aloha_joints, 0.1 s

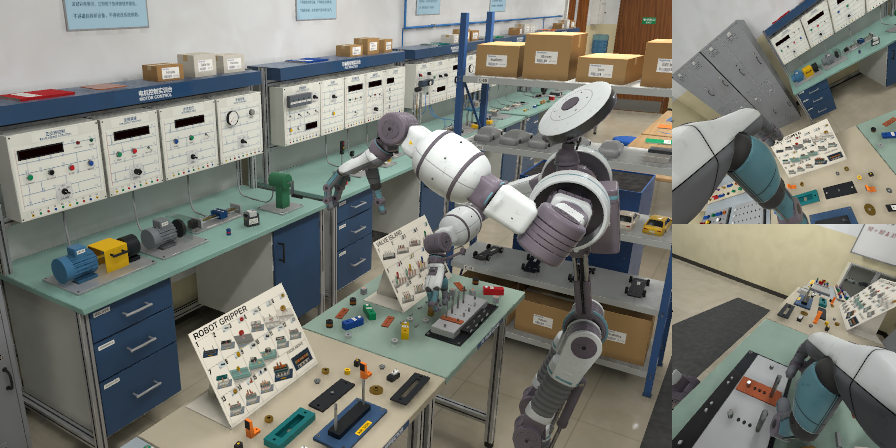R joints 66 46 -88 115 83 -47 -14, 417 -1 72, -26 4 -96, 17 99 -1, 22, tips 24 29 133, 25 88 135, 9 54 93. L joints 24 100 14 101 97 -80 13, 530 597 644, 0 0 -100, -100 0 0, 119, tips 21 14 152, 30 -130 154, 6 -130 154. Torso joints 558. Base. Camera -56 2101 1169, 37 -86 -34, -92 -40 0
[0.422, 1.738, 0.240, 1.758, 1.695, -1.391, 0.225, 1.00, 0.021, 0.014, 0.152, 0.030, -0.130, 0.154, 0.006, -0.130, 0.154, 1.148, 0.797, -1.536, 2.016, 1.448, -0.824, -0.249, 0.18, 0.024, 0.029, 0.133, 0.025, 0.088, 0.135, 0.009, 0.054, 0.093, 0.558, 0.000, 0.000, 0.000]

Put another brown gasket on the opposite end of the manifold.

[0.421, 1.738, 0.240, 1.758, 1.695, -1.391, 0.225, 1.00, 0.021, 0.014, 0.152, 0.030, -0.130, 0.154, 0.006, -0.130, 0.154, 1.209, 0.785, -1.513, 2.030, 1.571, -0.919, -0.360, 0.19, 0.024, 0.029, 0.133, 0.025, 0.088, 0.135, 0.009, 0.054, 0.092, 0.558, 0.000, 0.000, 0.000]
